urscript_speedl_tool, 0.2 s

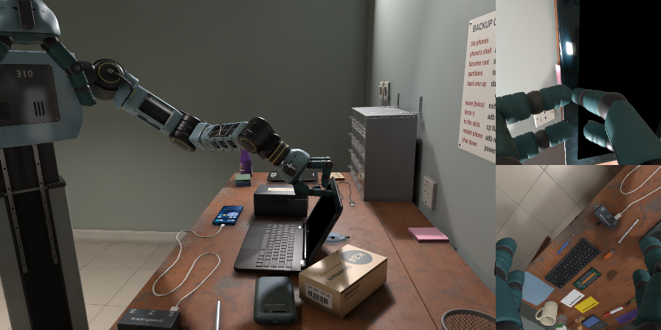R -304 7 513, 0 100 0, 81 0 58, 112, tips 19 -66 131, 19 66 131, -19 66 131, -19 -66 131. L 181 259 808, 76 64 -13, -63 77 10, 0, tips 1 0 132, 19 -13 105, -19 -13 106, -19 13 106. Camera 416, -1 22 97, 100 4 0

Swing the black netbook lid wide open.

speedl(in_tool([0.000, 0.000, 0.000, 0.00, 0.00, 0.00]), a=5) # right
rq_move(0) # right
set_thumb([0.000, 0.000, 0.000]) # right
set_index([0.000, 0.000, 0.000]) # right
set_middle([0.000, 0.000, 0.000]) # right
set_ring([0.000, 0.000, 0.000]) # right
speedl(in_tool([0.001, -0.003, 0.012, -0.05, 0.01, -0.01]), a=5) # left
rq_move(255) # left
set_thumb([0.001, -0.005, 0.004]) # left
set_index([0.000, 0.000, 0.000]) # left
set_middle([0.000, 0.000, 0.000]) # left
set_ring([0.000, 0.000, 0.000]) # left
